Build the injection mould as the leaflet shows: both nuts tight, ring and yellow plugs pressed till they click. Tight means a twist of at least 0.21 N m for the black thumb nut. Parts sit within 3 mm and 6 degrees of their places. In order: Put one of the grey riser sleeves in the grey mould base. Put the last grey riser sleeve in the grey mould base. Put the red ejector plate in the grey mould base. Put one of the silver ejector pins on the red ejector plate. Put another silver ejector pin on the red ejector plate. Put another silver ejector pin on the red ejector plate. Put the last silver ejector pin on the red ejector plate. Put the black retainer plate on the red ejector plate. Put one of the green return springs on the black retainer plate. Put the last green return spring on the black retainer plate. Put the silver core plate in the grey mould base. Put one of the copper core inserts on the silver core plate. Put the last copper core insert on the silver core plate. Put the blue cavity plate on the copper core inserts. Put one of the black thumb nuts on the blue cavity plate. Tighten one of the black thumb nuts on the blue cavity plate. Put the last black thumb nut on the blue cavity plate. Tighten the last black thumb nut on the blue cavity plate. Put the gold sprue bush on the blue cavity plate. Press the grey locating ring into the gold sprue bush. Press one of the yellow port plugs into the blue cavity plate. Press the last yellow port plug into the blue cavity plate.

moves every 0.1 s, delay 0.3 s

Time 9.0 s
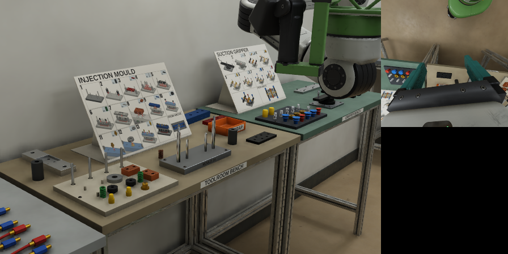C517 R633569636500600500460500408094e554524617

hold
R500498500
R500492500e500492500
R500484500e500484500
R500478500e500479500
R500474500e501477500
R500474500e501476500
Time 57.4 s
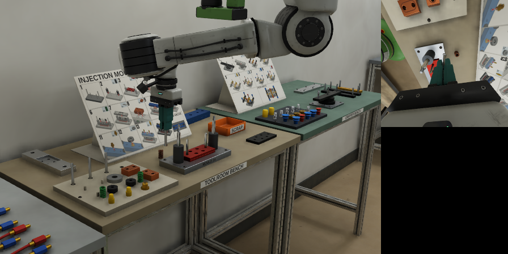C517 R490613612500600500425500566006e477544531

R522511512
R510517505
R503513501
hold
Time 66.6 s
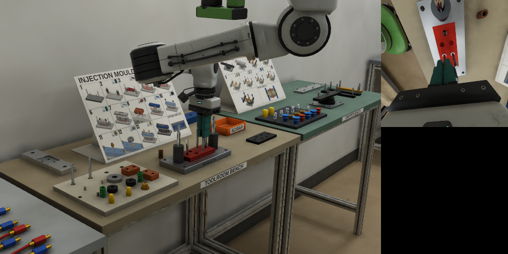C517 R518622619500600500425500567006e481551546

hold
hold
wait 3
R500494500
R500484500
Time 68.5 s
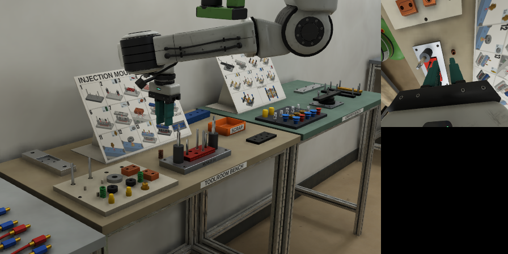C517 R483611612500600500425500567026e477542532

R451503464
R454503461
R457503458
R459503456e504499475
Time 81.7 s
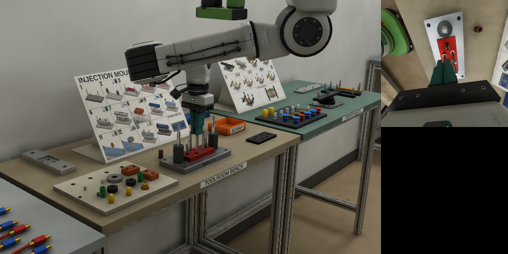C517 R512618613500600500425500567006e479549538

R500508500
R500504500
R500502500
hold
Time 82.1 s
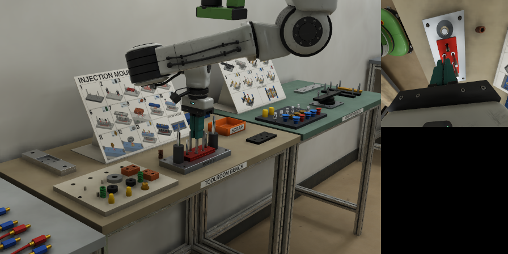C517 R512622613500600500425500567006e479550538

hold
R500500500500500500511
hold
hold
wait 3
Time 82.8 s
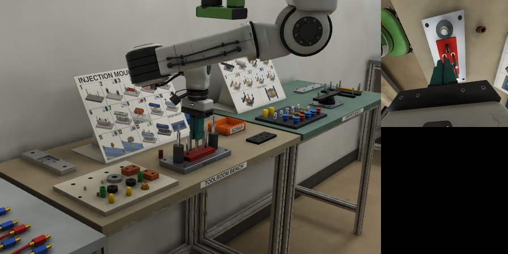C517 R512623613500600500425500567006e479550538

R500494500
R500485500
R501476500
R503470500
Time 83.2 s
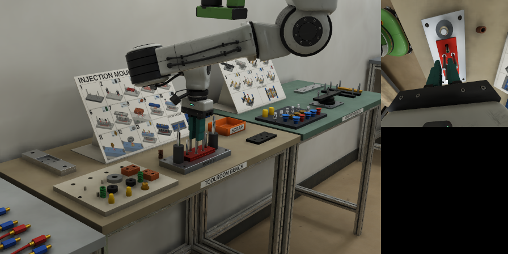C517 R512623613500600500425500567017e479551538

R511474500500500500540
R524487502500500500540
R537499504500500500540e504500523
R548507508500500500540
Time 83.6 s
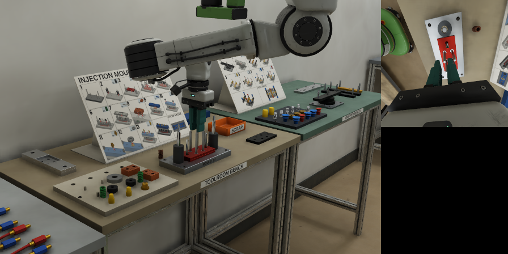C517 R512614613500600500425500566017e478546538

R553511511500500500540
R554513515500500500539
R552513520
R549513525500499500500e525512549
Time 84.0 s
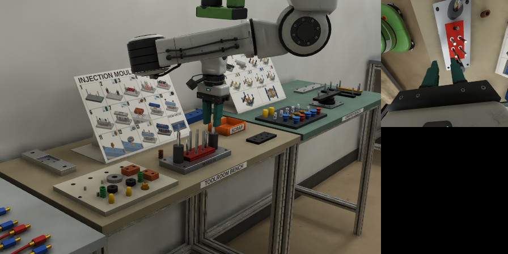C517 R527611615500600500425500566035e480546547

R546514530
R542514535
R537514540
R532513545e536505541
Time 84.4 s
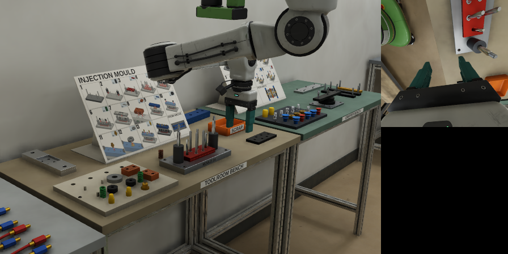C517 R549617623500600500425500566071e489553567

R526513549e537503538
R521513552e537500535
R516512554
R511511555
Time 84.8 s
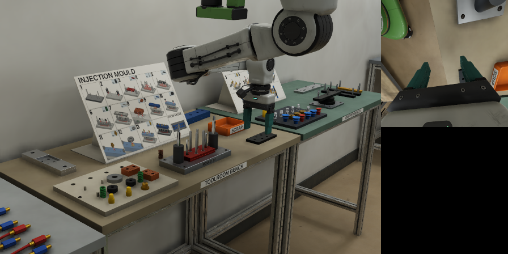C517 R566624640500600500425500566074e504557586

R506512551
R503513543
R501516531
R499519517
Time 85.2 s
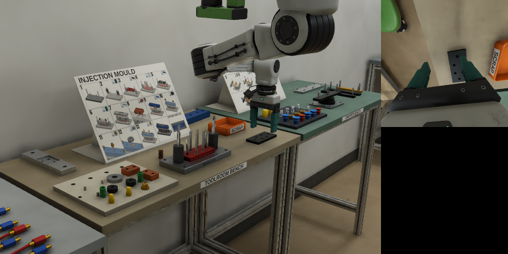C517 R574629662500600499425500566074e522557600

R498516507
R498507502
hold
R499500500
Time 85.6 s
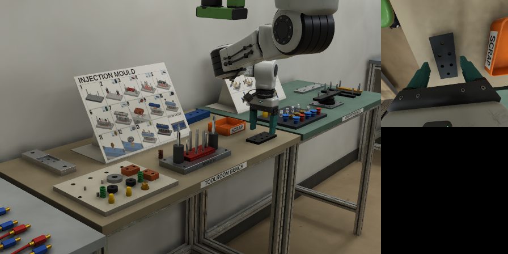C517 R575637676500600499425501566074e535559606

hold
R500503500
R500509500
R500511500500499500471
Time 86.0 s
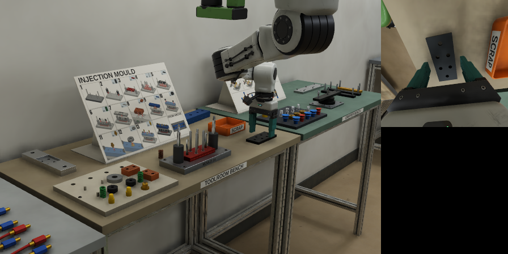C517 R575638676500600500425500566074e535560606

R500507500
R500503500500500500500
hold
hold
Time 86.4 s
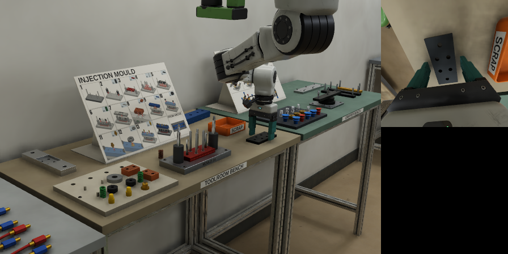C517 R575642676500600500424500565074e537562606

hold
hold
hold
hold
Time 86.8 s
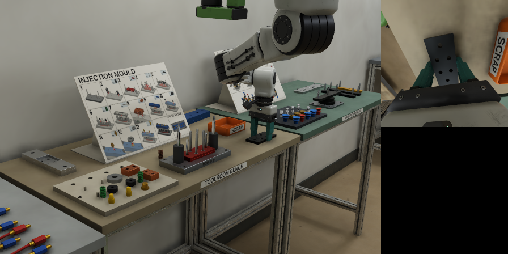C517 R575643676500600500424500565056e537562606

R500487498
R500475494e485487499
R498472480e472487493
R496477464
R492479452
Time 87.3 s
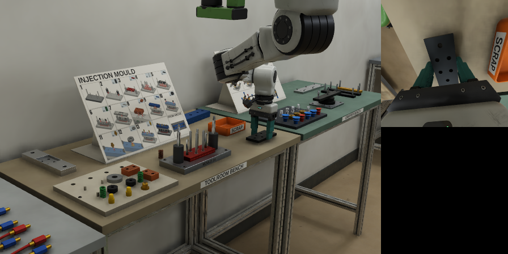C517 R575639676500600500424500565056e536561606

R489480446
R484480444e457496468
R479479445e458492466
R473478449499501500500e459491463
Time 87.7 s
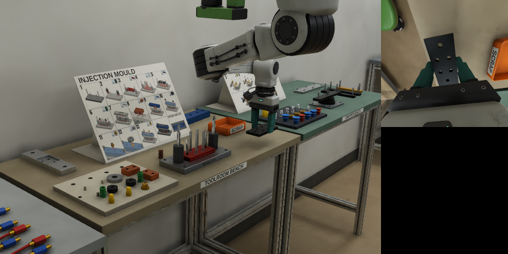C517 R572629660500600501424499565056e521558599

R467478453e461490460
R460477458e463488456
R455477463e466485454
R451478471e469483453
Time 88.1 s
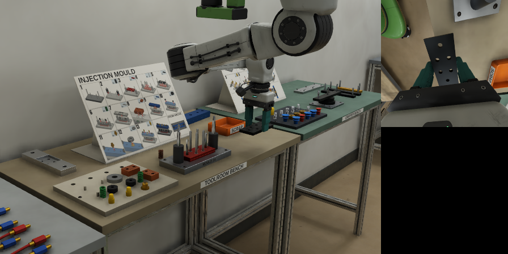C517 R562620637500600501425499566056e502555585

R447478477
R444479483
R444480488
R448483493
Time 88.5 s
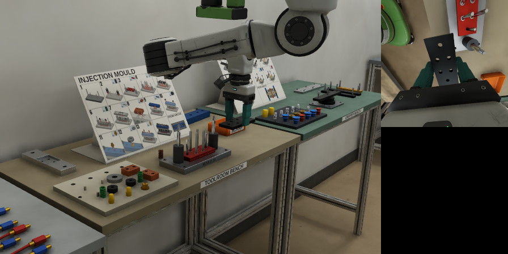C517 R542611623500600501425500566056e487549565

R454489497
R469504499e496496485
R482518500
R493525500
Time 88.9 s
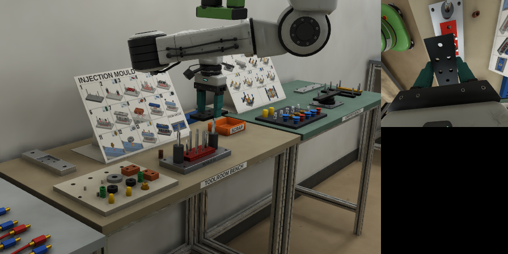C517 R519604618500600500425500566056e479543547

R498525500
R500515500
R501504500
hold
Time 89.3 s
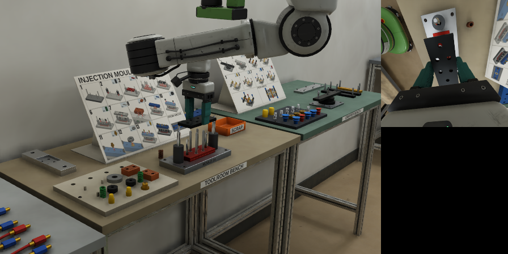C517 R512611618500600500425500566056e479545543

hold
R500505499
R500511499
R500515499
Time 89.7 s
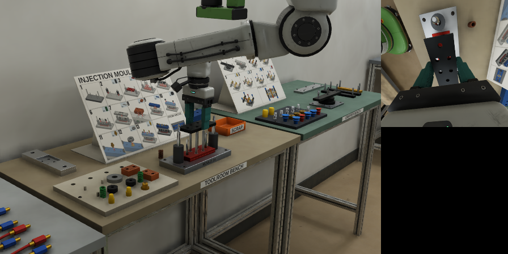C517 R512614618500600500425500566056e479548543

R500517500
R500518500
R500518500e502506501
R501522500
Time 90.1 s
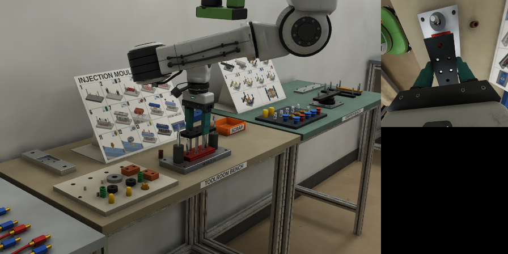C517 R512619618500600500425500566056e480550542

R501525500
R500522500
R500514499
R500506499500500500500
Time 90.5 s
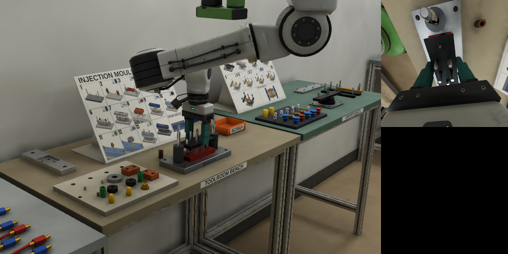C517 R512629618500600500425500566056e481554543

hold
R501500500
hold
R500501500500500500510
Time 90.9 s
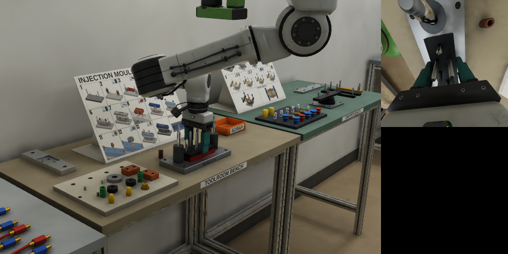C517 R512634618500600500425500566056e483558543

R500501500500500500509
hold
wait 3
R500497500
R500488500
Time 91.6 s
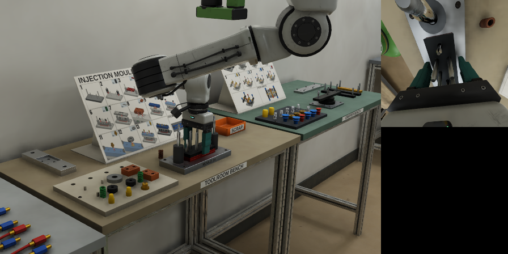C517 R512634618500600500425500566065e483558543

R500476500
R500461500
R500451500e492472501
R498452500
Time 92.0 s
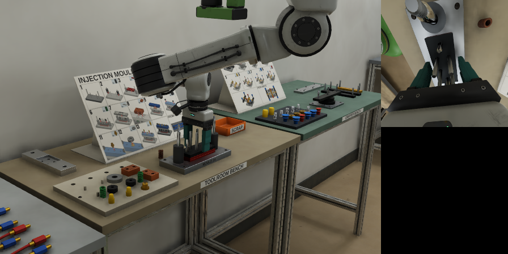C517 R512631618500600500425500566065e482557543

R494461500500500500470
R481478498
R467493497
R454504494
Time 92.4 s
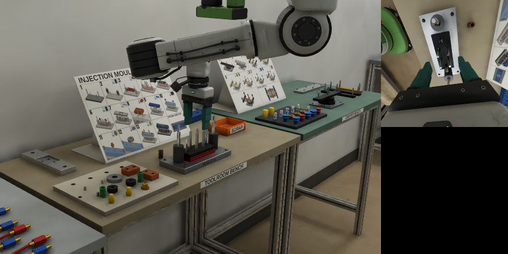C517 R511612618500600500425499566065e479547542

R447509489e497497477
R446512481
R449512474
R456514466
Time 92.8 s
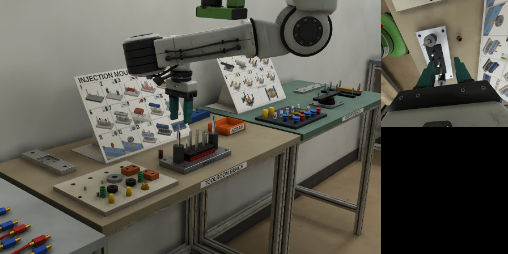C517 R496610616500600500425500566042e478544537

R463514458e502503460
R474513450e505503454
R483512446e508502450
R493512443
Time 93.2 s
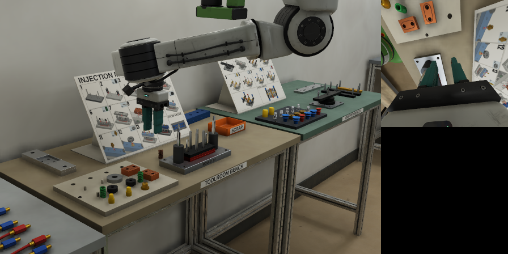C517 R475615604500600500425500566035e477545524

R500511444
R505512450
R506514460
R505518476
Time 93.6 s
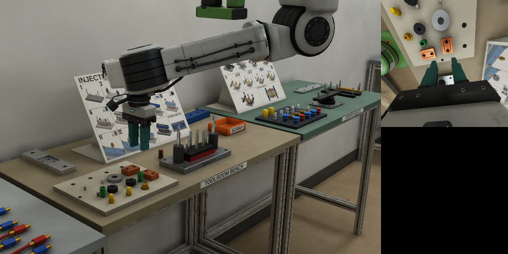C517 R469621580500600501425499566035e481546503

R503519490
R501513498
hold
hold
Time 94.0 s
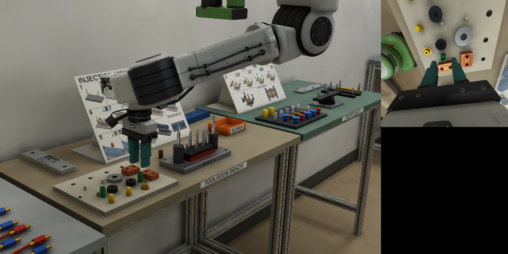C517 R471628566500600501425499566035e487549487

R500499500
R500501500
R500509500e499502504
R500517500500500500473
R500514500
R501507500
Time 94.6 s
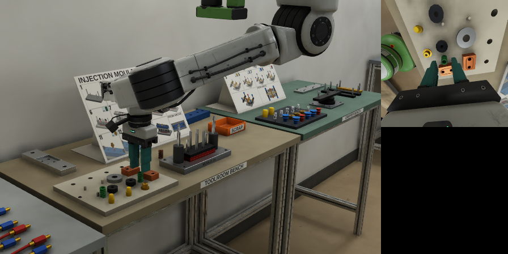C517 R471630565500600500425500566035e488551487

hold
hold
hold
hold
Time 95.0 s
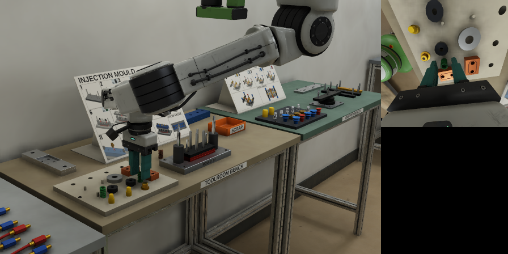C517 R471636565500600500425500566035e488553488

R500500500
hold
hold
R500489500500500500492
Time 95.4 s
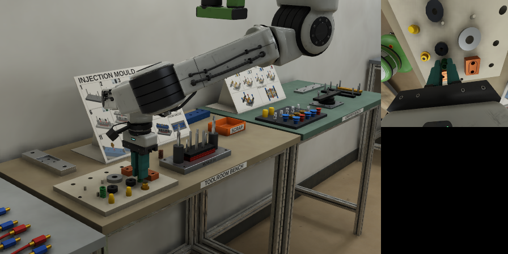C517 R471636565500600500425500566016e488553488

R500477501
R501471507
R503472517
R507477534
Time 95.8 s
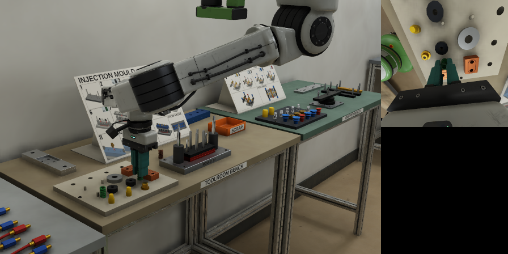C517 R471632565500600500425499566015e488553488

R512483549e482494544
R517487556e482494553
R521487556
R527486553
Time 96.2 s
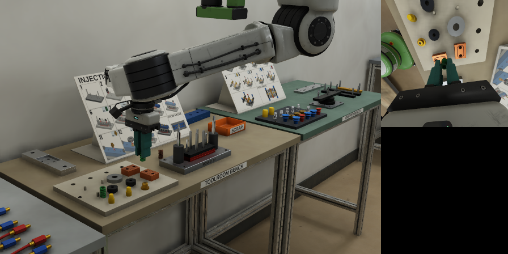C517 R473622576500600500425500566015e484548493

R532486551
R537486548e496496549
R541487543e499495549
R545486539e502497546
